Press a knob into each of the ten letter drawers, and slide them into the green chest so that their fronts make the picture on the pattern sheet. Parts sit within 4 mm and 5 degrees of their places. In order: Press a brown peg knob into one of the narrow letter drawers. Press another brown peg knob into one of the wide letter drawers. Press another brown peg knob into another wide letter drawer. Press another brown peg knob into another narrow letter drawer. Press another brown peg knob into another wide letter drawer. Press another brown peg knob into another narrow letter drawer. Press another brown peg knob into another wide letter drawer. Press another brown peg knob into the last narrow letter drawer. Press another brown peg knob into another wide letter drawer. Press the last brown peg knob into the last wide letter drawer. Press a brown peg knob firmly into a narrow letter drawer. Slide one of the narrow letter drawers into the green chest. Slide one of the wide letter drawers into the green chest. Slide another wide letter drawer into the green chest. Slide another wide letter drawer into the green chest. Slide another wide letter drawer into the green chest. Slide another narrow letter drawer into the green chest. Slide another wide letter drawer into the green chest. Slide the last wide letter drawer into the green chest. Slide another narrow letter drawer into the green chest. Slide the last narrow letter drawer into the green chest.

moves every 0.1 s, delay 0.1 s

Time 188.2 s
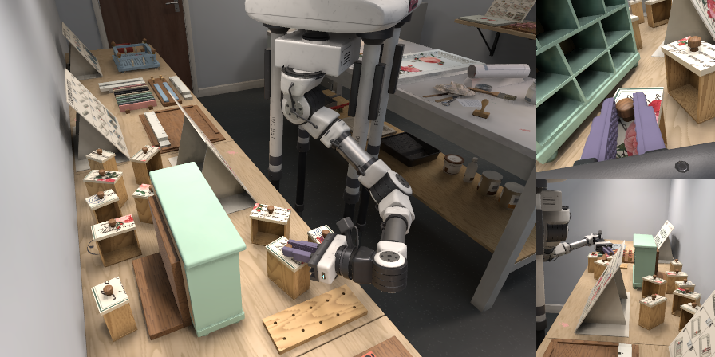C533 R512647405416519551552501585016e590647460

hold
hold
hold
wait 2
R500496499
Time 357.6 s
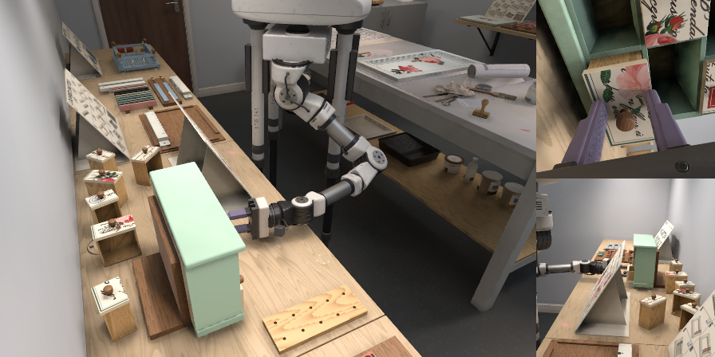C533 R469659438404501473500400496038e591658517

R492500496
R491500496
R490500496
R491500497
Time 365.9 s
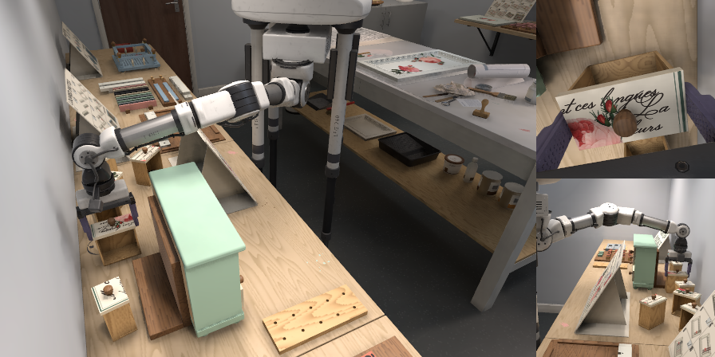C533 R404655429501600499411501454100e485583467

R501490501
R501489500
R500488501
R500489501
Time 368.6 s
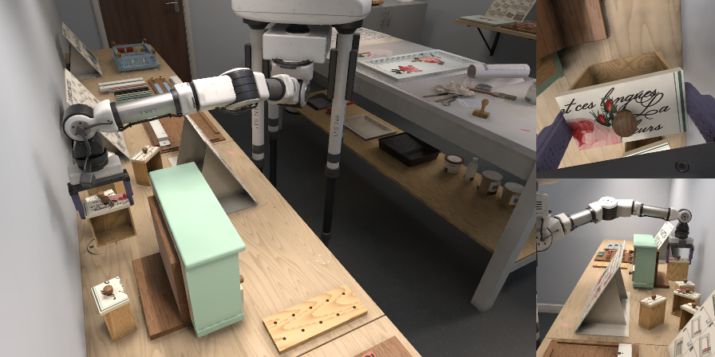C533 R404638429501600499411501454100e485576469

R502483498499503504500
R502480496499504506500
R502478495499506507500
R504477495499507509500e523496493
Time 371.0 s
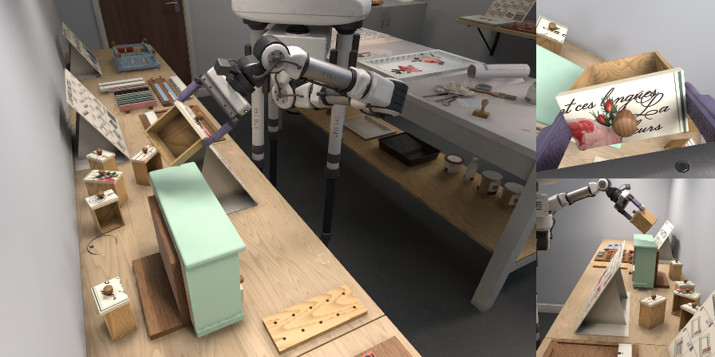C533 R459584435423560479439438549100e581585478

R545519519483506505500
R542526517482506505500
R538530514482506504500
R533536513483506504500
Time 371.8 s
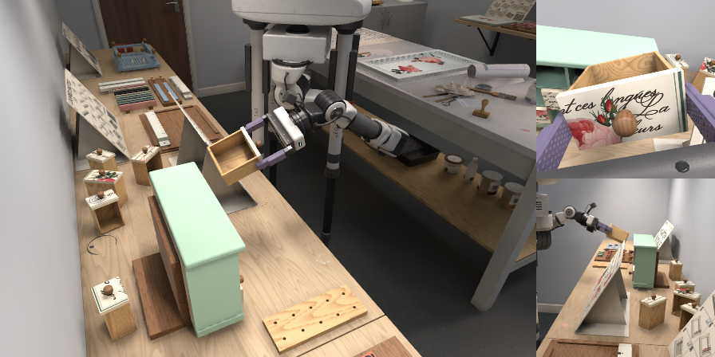C533 R490607447412535468456466583100e602634512

R501545503484505502500
R498542501486504501500
R496538500488503501500
R494531499490503500500
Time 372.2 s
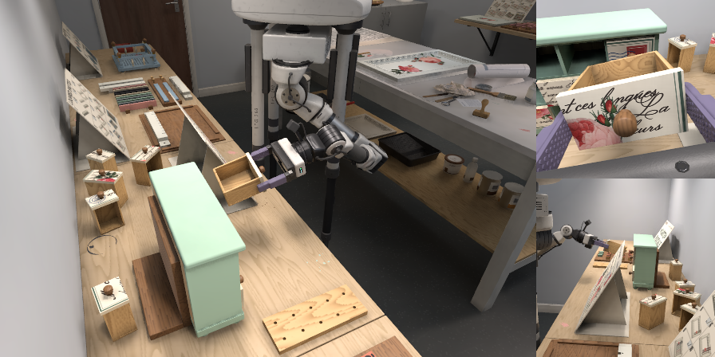C533 R491627449409523467463487592100e594659527

R493526498492502500500
R491521497493502500500
R490517497494501500500
R490512497496501500500
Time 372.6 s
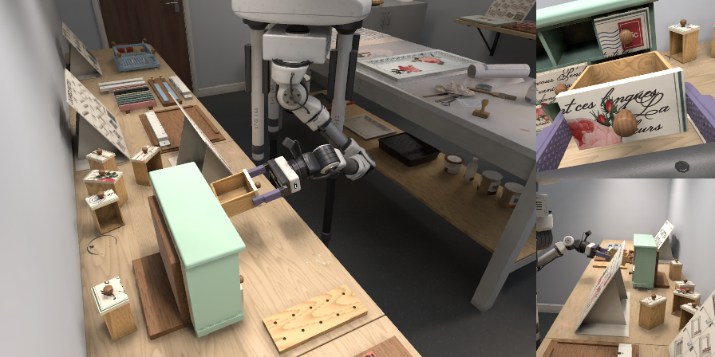C533 R487637448407519467466497594100e587668533

R492508497
R494505498499501500500
R496502498
hold
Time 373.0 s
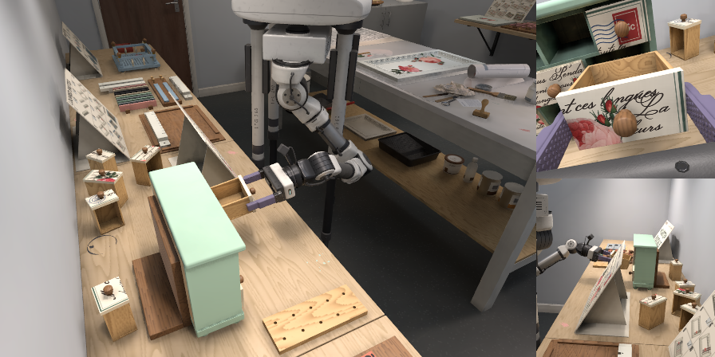C533 R484641447407518468467500594100e584671533

hold
hold
R497500498500500501500
R493501496
R491501495500500501500
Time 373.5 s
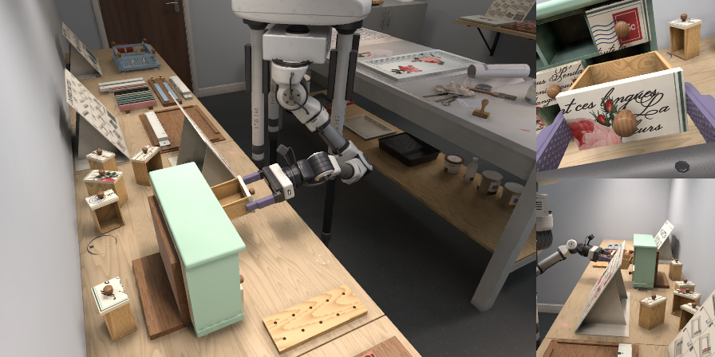C533 R484641447407518468467500594100e584671532

R493500496
R494499497
R495499498
R497499498
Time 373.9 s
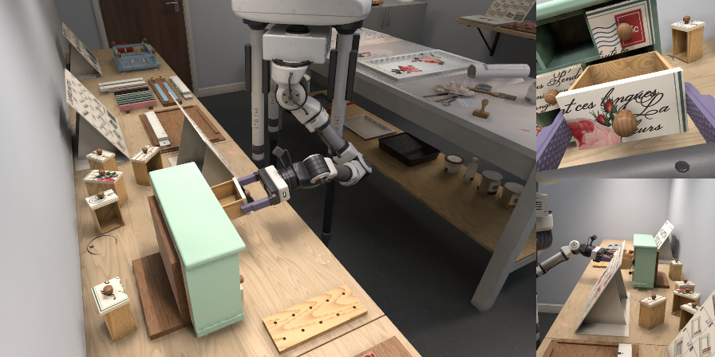C533 R481641445407517468467500594100e583671529

R499498498
R499498498
R499499498500499501500
R499501499499498503500
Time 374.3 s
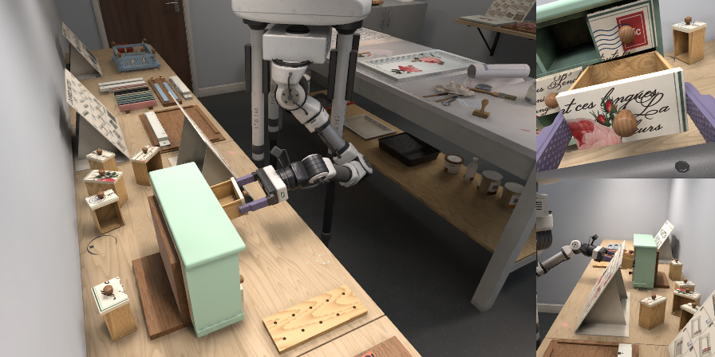C533 R480640444407517468467500594100e583671527

R498502500499498504500
R498503500498497505500
R497504500498496506500
R496505500497496506500
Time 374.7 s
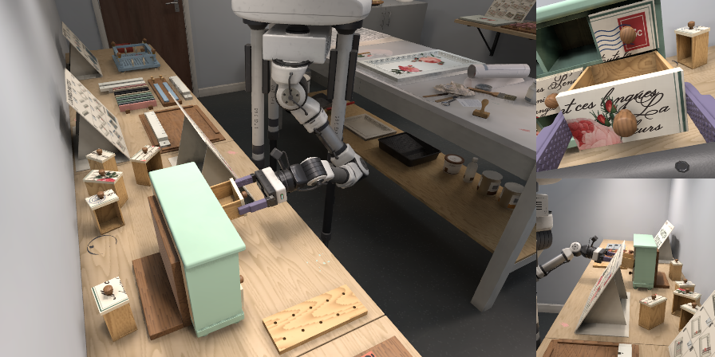C533 R479641444407512465465500594100e580674531

R496504500497496506500e483514517
R495504500498496506500
R495504500498496505500
R496503500498497504500
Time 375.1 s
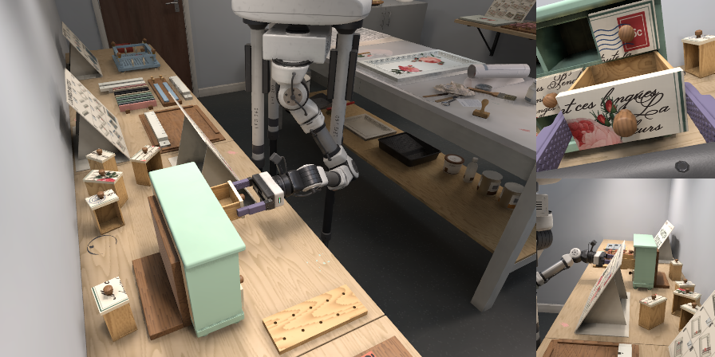C533 R477643444408502460460500592100e574679538

R497502500499498503500
R498501501
hold
hold
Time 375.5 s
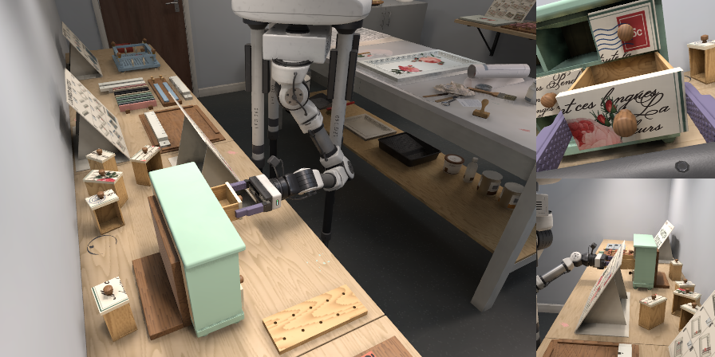C533 R476644444410498457457500590100e571681541

hold
R498500499
R496500497
R494500496
R492500496
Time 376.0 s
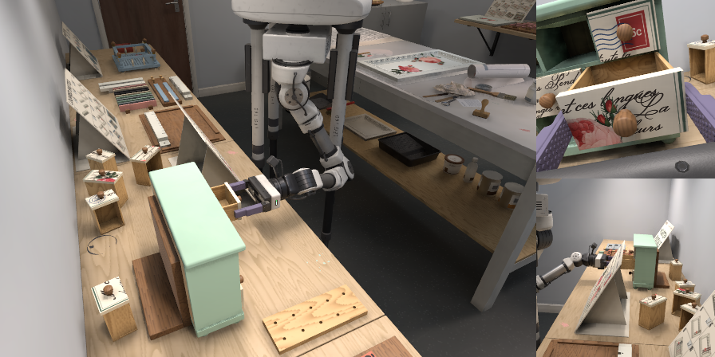C533 R475644444410498457457500590100e571681540

R489499495
R487499494e489505490
R487500494
R487500495
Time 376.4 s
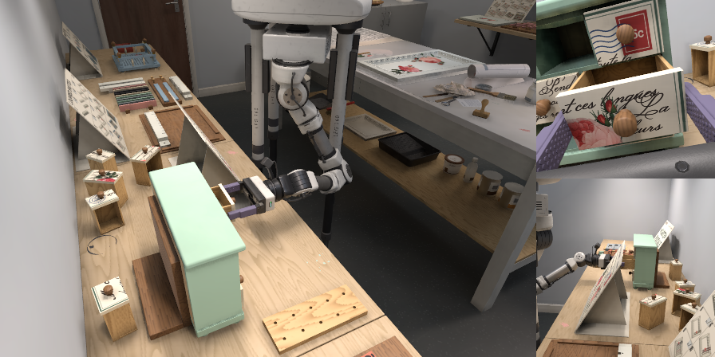C533 R471644442410498457457500590100e568683536

R488500495
R489499495
R491500495
R492500496
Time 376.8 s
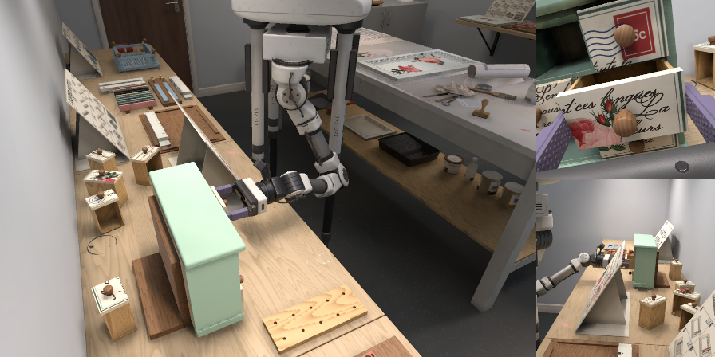C533 R466644440410498457457500590100e565684532

R495500497
R496500498500500500514
R498500499500500500508
hold
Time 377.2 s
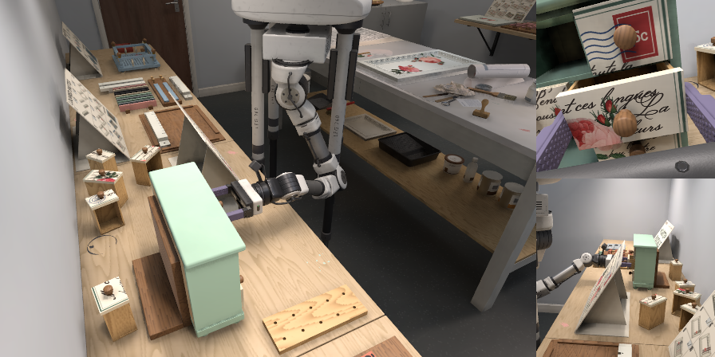C533 R463644439410498457457500590100e563684530

hold
hold
hold
hold
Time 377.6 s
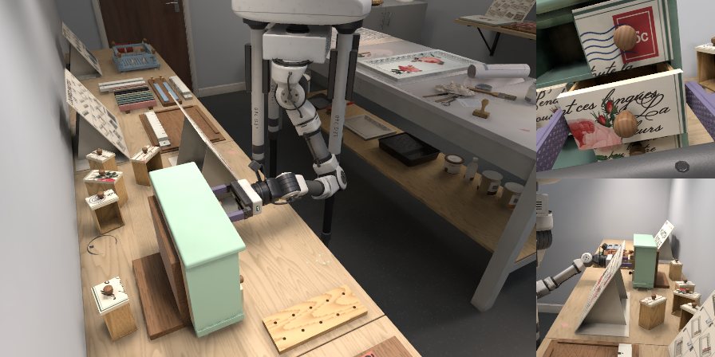C533 R463644438410498457457500590110e563684530

R502501501
R505501502
R508501503
R509500504
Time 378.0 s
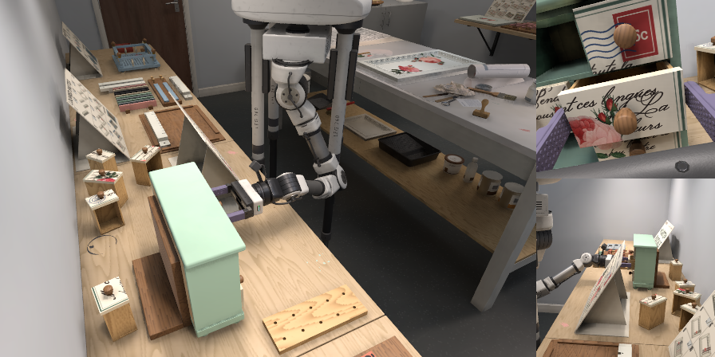C533 R464644439410498457457500590108e564684531

R510500505
R508499505
R506499504
R505500502e501500504
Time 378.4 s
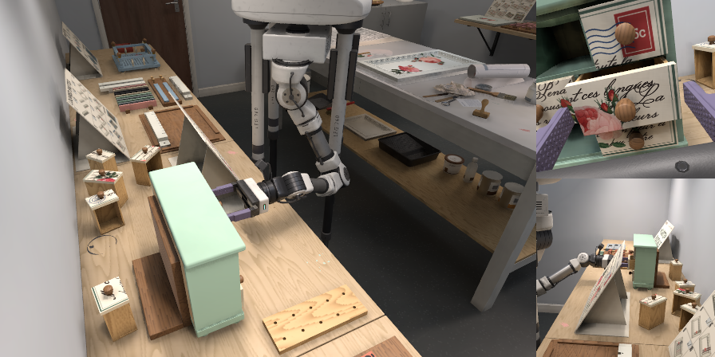C533 R468644441410498457457499590108e567683534

hold
hold
hold
R500500500500500500474
hold
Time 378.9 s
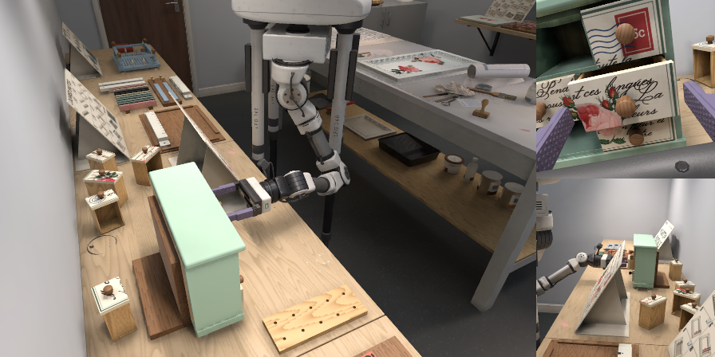C533 R469644441410498457457500590108e567683535

hold
hold
hold
hold
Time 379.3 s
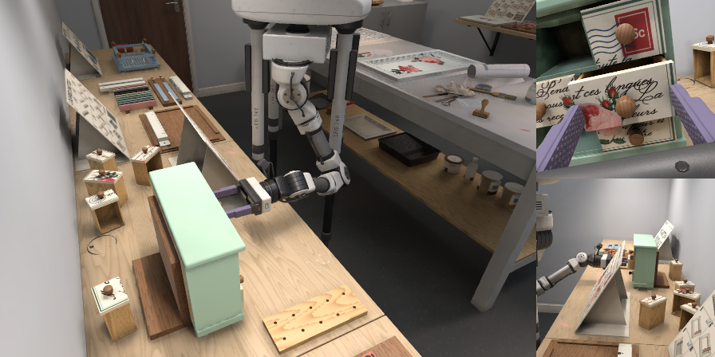C533 R469644441410498457457500590082e567683535

R499499500
R497499499
R495499498
R493500496
R492500496
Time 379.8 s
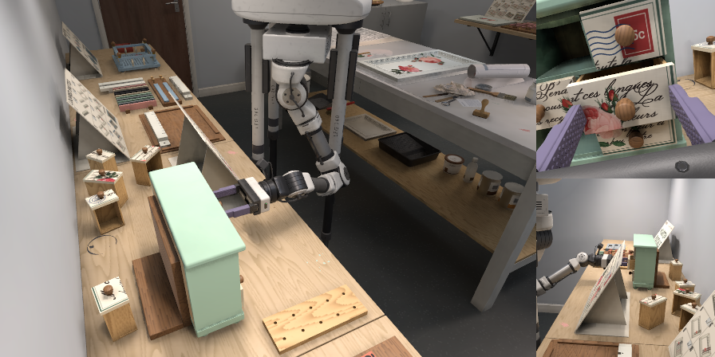C533 R468644441410498457457500590082e566683534

R490500496
R490500496
R491501496
R493501497
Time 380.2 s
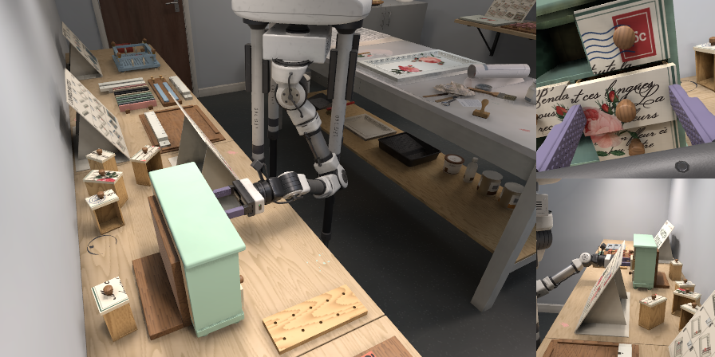C533 R464644439410498457457500590082e564684531

R495500497
R496499497
R497500498
R498500499
